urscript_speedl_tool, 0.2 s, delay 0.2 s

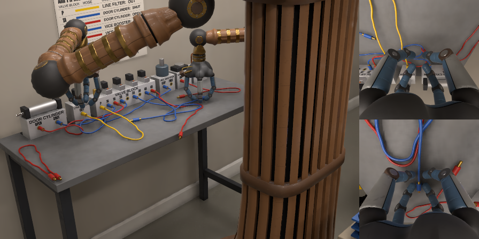R 64 748 1978, 0 100 0, 3 0 100, 33, tips 0 -26 179, 26 0 179, 0 26 179, -27 0 179. L -401 617 1640, -3 100 3, -4 3 -100, 33, tips 0 26 179, 26 0 179, 0 -27 179, -27 0 179. Base. Camera 766, -2 40 92, 100 4 0

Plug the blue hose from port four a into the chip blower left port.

speedl(in_tool([0.000, 0.000, 0.000, 0.00, 0.00, 0.00]), a=5) # right
rq_move(225) # right
set_thumb([0.000, 0.010, 0.000]) # right
set_index([-0.015, 0.000, 0.000]) # right
set_middle([0.000, -0.010, 0.000]) # right
set_ring([0.010, 0.000, 0.000]) # right
speedl(in_tool([0.000, 0.000, 0.000, 0.00, 0.00, 0.00]), a=5) # left
rq_move(212) # left
set_thumb([0.000, 0.000, 0.000]) # left
set_index([0.000, 0.000, 0.000]) # left
set_middle([0.000, 0.000, 0.000]) # left
set_ring([0.000, 0.000, 0.000]) # left
set_base([0.000, 0.000, 0.00])
